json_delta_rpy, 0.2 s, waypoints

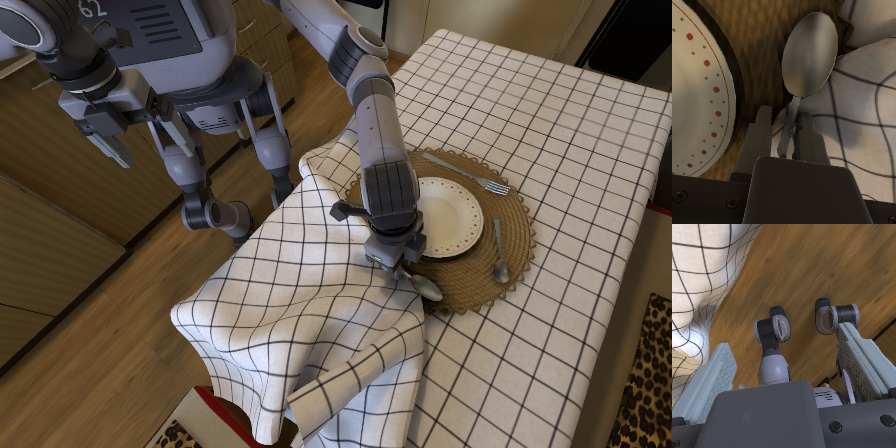R 401 47 194, 0 0 -100, 0 -100 0, 94. L 603 409 23, 12 12 -99, 71 -71 0, 23. Camera 787 311 538, -49 0 -87, 16 98 -8

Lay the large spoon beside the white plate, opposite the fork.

{"right": {"position": {"x": 0.1, "y": 0.1, "z": 0.0}}, "left": {"position": {"x": 0.3, "y": -0.1, "z": -0.6}}}
